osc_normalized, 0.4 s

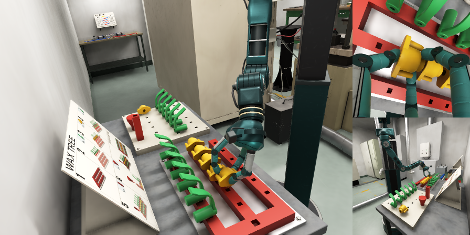R 78 550 940, 35 32 -88, 68 -74 0, 35, tips 0 -25 152, 23 13 152, -22 13 151. Base. Camera -58 1035 1369, 43 -78 -44, -90 -43 -13

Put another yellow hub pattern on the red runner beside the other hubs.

[0.001, -0.003, -0.012, 0.007, -0.007, 0.000, 0.73, 0.000, -0.041, 0.023, 0.050, 0.025, 0.037, -0.055, 0.024, 0.036, 0.000, 0.000, 0.000]
